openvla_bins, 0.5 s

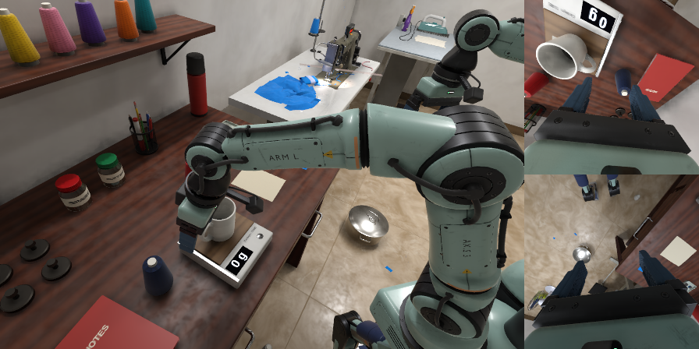R 395 -119 674, -9 73 68, -97 10 -24, 94. L -132 113 540, -28 66 70, -30 63 -71, 68. Camera 662, 9 -73 -68

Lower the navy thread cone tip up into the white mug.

128 128 128 128 128 128 255 82 153 125 133 119 132 184
